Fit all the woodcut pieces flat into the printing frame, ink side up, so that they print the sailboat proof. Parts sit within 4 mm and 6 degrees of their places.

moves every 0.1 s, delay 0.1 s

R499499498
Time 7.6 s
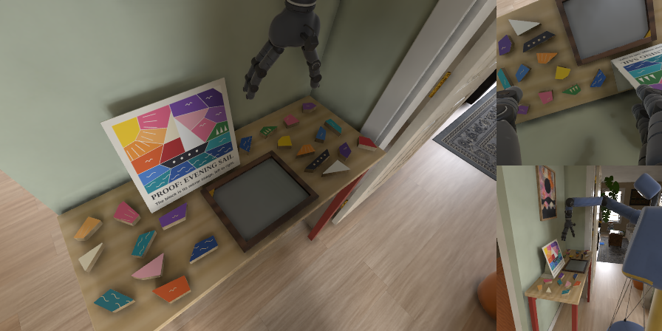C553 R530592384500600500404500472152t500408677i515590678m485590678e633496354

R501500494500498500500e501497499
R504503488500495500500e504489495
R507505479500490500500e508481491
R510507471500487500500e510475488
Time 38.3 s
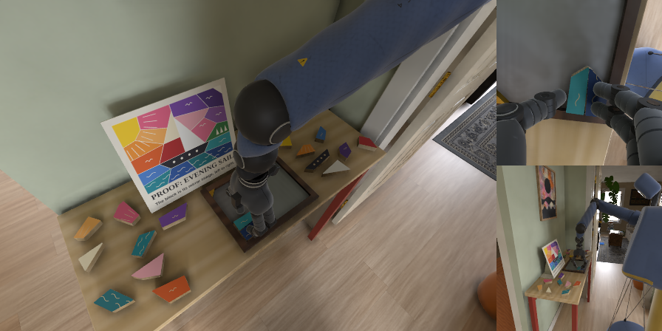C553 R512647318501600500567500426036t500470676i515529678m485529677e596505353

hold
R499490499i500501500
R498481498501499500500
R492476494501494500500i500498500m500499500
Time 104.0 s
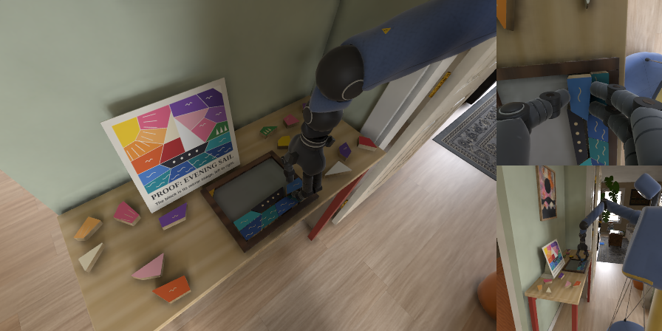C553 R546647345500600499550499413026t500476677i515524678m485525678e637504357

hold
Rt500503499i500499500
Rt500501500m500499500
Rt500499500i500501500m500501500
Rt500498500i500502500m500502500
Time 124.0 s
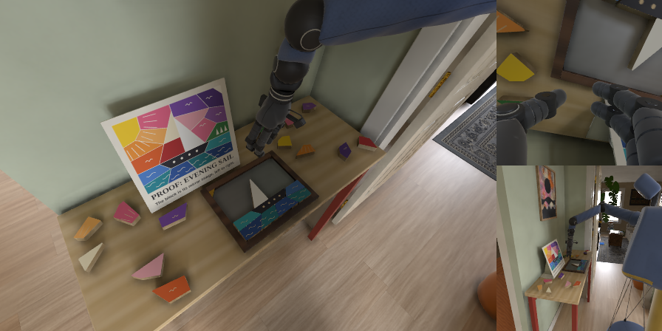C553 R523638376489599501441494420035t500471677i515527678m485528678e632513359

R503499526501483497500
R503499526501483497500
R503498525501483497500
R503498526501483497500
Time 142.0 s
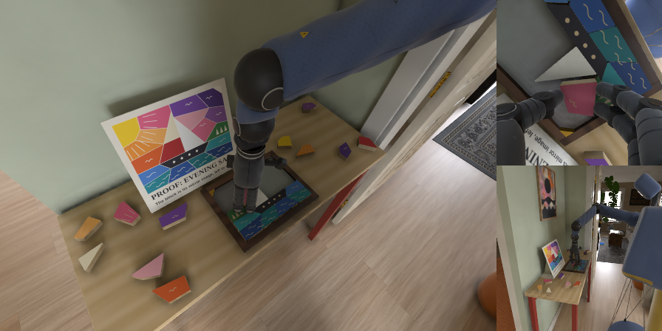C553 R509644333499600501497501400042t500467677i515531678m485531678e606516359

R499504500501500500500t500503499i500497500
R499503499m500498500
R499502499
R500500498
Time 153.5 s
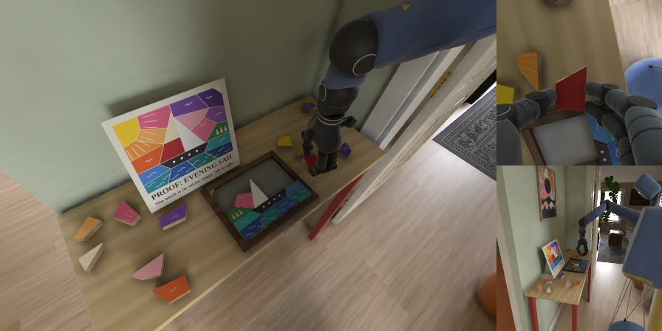C553 R556639358509599506537502407037t500457677i515516678m485517679e642506357

R463501472500488500500e464502503
R462501471500488501500e463502502
R463502472499489501500e463503502
R464503474499490500500e464504501
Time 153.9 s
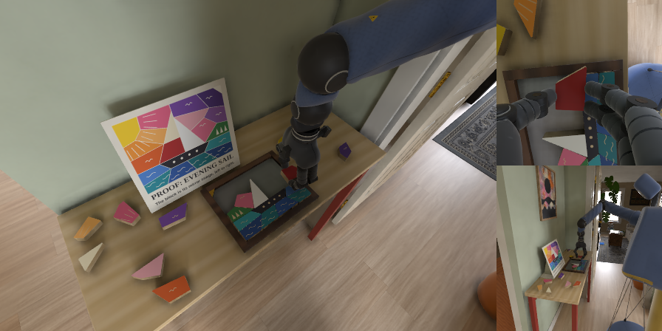C553 R541640347508599508551502414037t500457677i515516678m485517679e629506358

R473507482500492500500
R484509490
R493505496500499501500
hold
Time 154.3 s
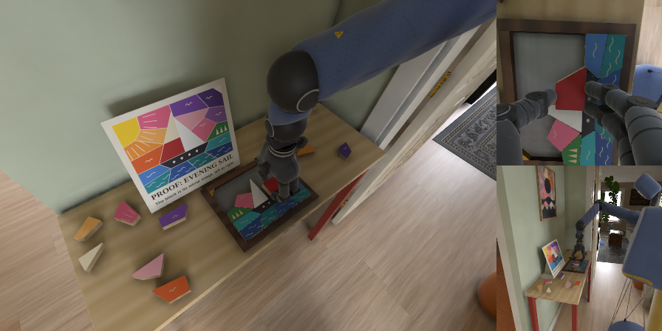C553 R530643339508599508560502420037t500457677i515516678m485517679e615508358

hold
hold
R499499501i500498500
R500499503499499500500t500505500i500499500m500496499
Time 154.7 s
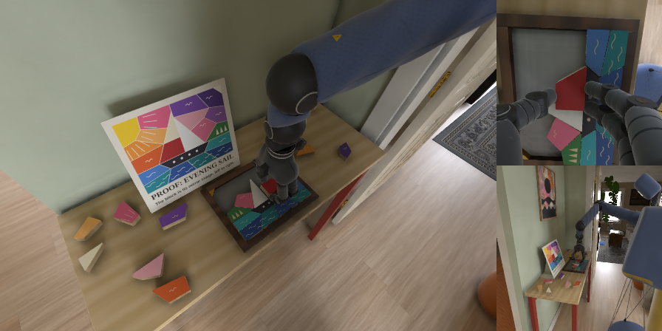C553 R529644339507599508561502421037t500457677i515516678m485517679e615509358

R500500503
R499501503i500497499
R498502501
R498502500
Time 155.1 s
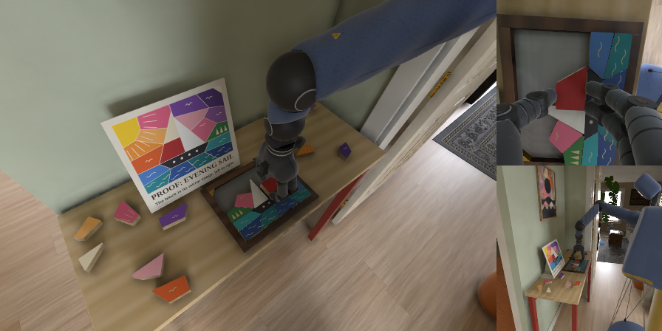C553 R529645341507600507561501421037t500457678i515517679m485517679e616510358

R499502499
R500501499
R500500498
R499500496
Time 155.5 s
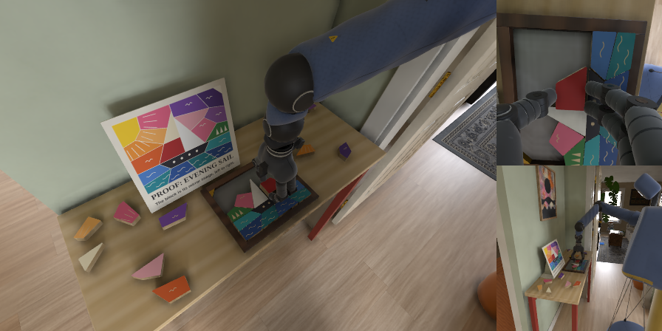C553 R529646341507600507561501421037t500457678i515517679m485517679e616510358

R499500496
R500500496t500503500m500498500
hold
hold
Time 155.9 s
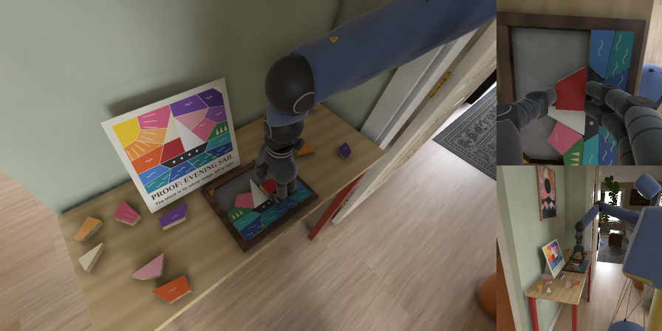C553 R529646340507600507561501421037t500457678i515517679m485516679e616510358

hold
R500500497500499499500
hold
R500499497500499499500
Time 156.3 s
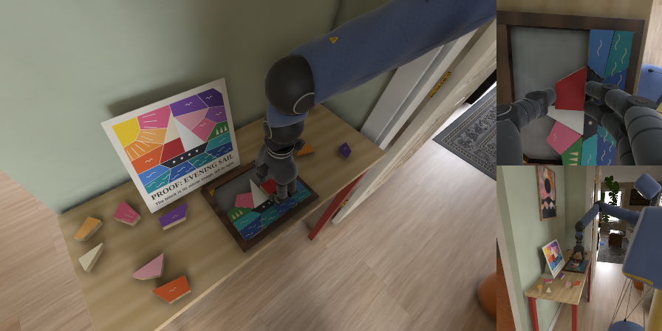C553 R529646340507600507562501422038t500456678i515517679m485516679e615510358

hold
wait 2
Rt500496500i500501500m500501500
hold
Rt500496500
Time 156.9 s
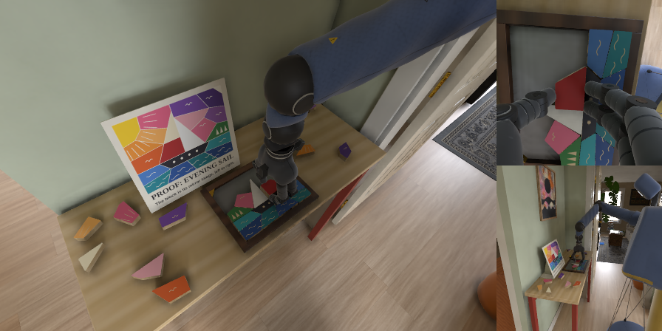C553 R529646339508599507563500422039t500455678i515517679m485516679e615510358

Rt500497500i500501500m500501500
Rt500497500i500501500
Ri500501500
Rt500499500i500502500m500502500
hold
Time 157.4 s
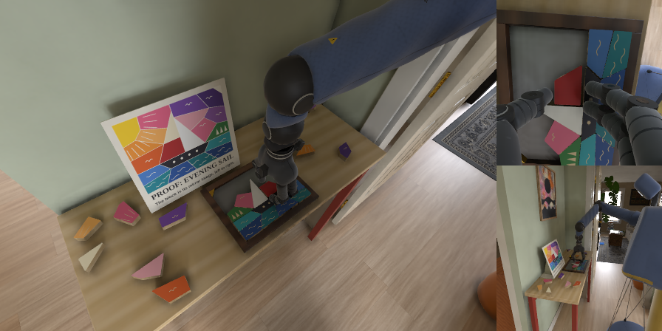C553 R529646339508599507563500422046t500450678i515519679m485517679e615510358

Ri500502500
Rm500503501
Rm500503501
Rm500503501
R500498499m500503501
R500490499
R500480498500501500500t500501500m500502500
R496473492500505500500i500501500e503484496
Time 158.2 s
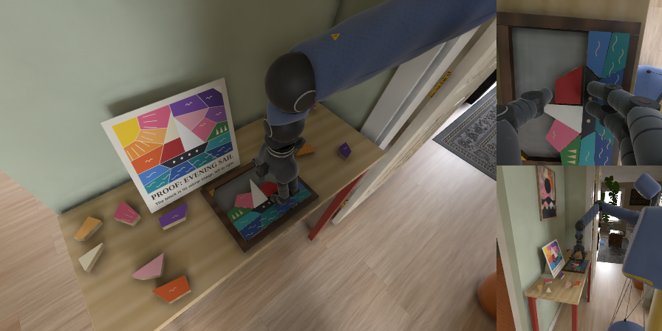C553 R530643339508599507562501422048t500450678i515520679m485521680e615509358

R491472485499510501500m500501500e497482494
R487478480499515501500i500501500m500501500e489477491
R486488477499518501500i500501500m500501500e485482492
R486496477499518501500i500501500e486497498
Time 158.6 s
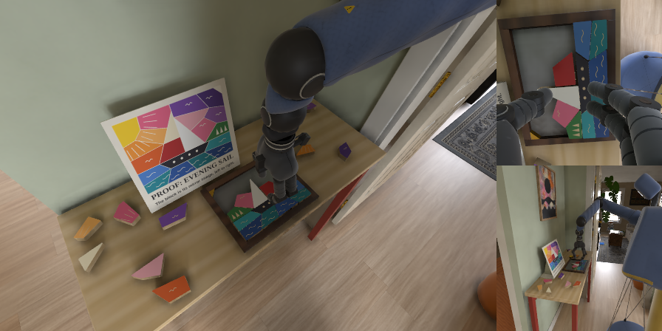C553 R526633333507600505548501412049t500451678i515521679m485522679e614500355

R485499477499518501500i500501500m500501500e488507502
R486500476499518501500i500501500m500501500e489510502
R486500475499518502500i500501500e489510502
R486500476499519502500m500501500e490510502
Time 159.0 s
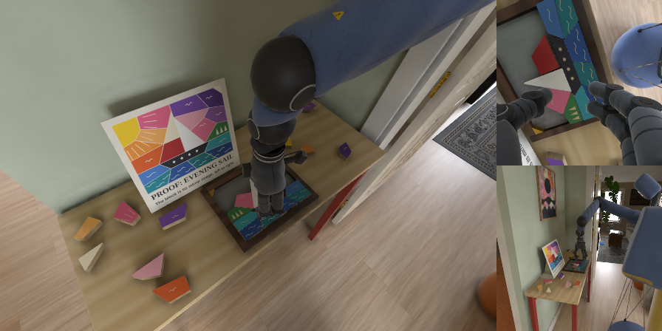C553 R520633322506600502521500402050t500451678i515522679m485523680e607500354

R486500476500518502500
R487502475500518502500
R486501476500518502500
R485500477500518502500t500500499
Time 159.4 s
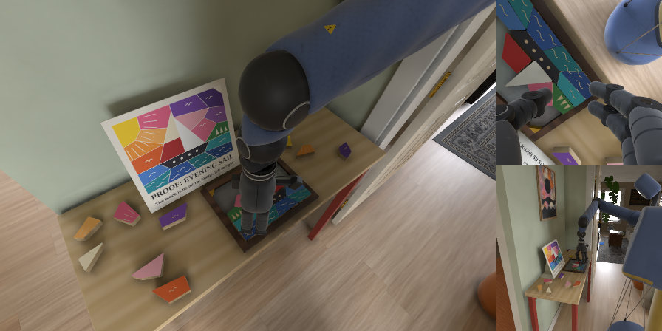C553 R514634312503600500493501400050t500451678i515523679m485524680e601504354

R484498477500518501500
R485498478500517501500t500501500
R487498480500516502500t500502500
R490498484500513502500e492503499
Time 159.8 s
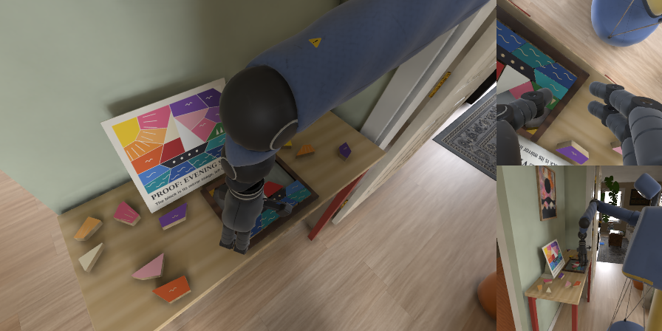C553 R508633303501600500466501406049t500451678i515523679m485524680e593507353

R494497488500509501500
R497498493500505500500t500501499
hold
hold
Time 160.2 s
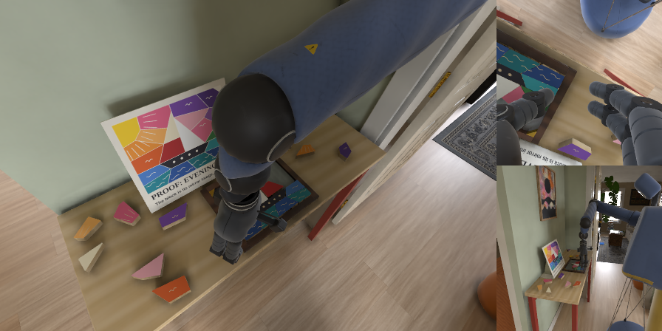C553 R506633299500600500455500411048t500453677i515523679m485524680e590508352

R499499499t500501500
hold
B504508500
B510521500
B515534500
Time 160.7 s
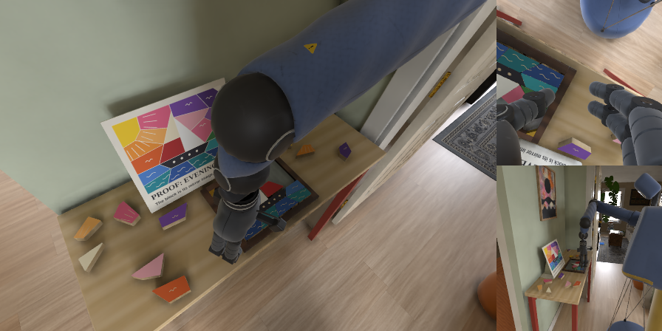C553 R505632299500600500455500411047t500454677i515523679m485524680e588508353

B519543500
B522548501
B522547501
B519542500
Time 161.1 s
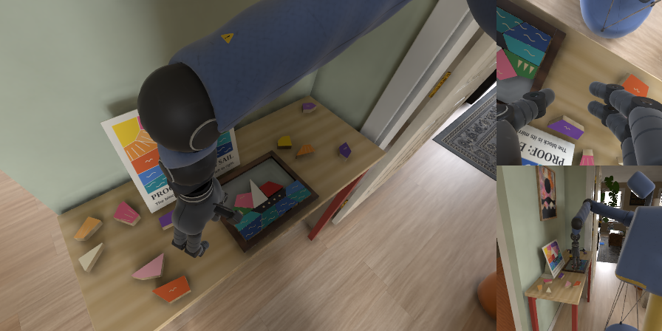C553 R484633301500600500455500411047t500454677i515523679m485524680e568508355

B514532500
B508518501
hold
hold
